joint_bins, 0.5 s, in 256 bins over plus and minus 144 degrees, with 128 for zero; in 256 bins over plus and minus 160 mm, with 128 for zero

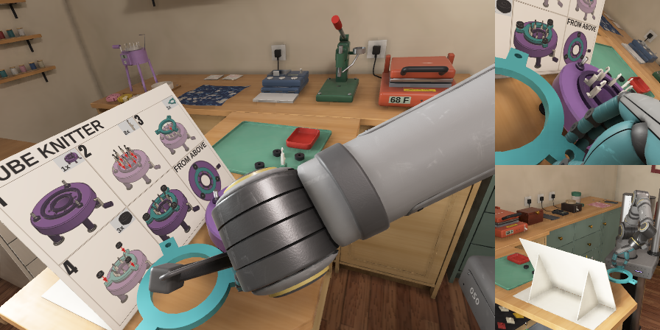R joints -32 24 -12 88 -37 70 115, 527 72 117, 15 1 -99, 22 -98 3, 17, tips 15 24 104, 19 54 106, 5 54 105. Torso joints 539. Base. Camera 439 299 425, 23 -82 -52, -97 -20 -11

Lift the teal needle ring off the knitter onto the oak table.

128 132 128 131 127 122 133 7 128 128 128 128 128 128 128 128 128 128 128 128 128
